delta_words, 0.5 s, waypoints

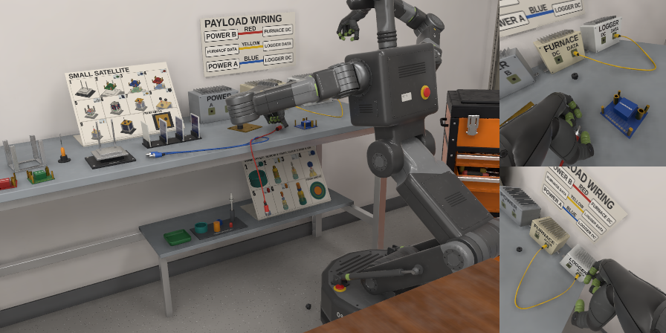R 411 228 2210, 0 100 0, -60 0 80, 19, tips 16 23 107, 17 70 107, 6 43 74, -10 40 66, -21 39 59. L 120 531 1991, 40 91 9, 22 0 -98, 16, tips 17 -25 107, 17 -69 108, 6 -44 72, -10 -40 65, -21 -39 59. Base. Camera 1341, -1 33 94, 100 4 0

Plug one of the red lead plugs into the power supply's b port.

R right 0t500500500i500500500m500500500r500500500l499501499 L up 22 open 2t500501499i500498500m500500502r500500501l500500501 B500500500
